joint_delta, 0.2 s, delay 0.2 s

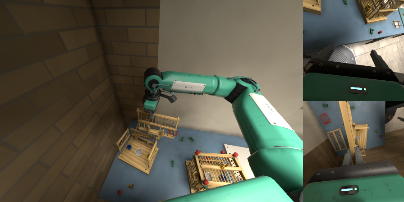R joints 89 32 -80 115 -87 99 20, 485 -83 495, 0 0 -100, -89 45 0, 11. L joints -44 31 -44 132 3 -36 4, 114 15 167, 30 -66 -69, -70 -64 32, 110. Torso joints 850. Base. Head -10 40. Camera 137 -15 890, 75 -13 -65, -17 -98 0

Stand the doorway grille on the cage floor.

R468343461432444466596489 L500500500500500501500500 B500500500
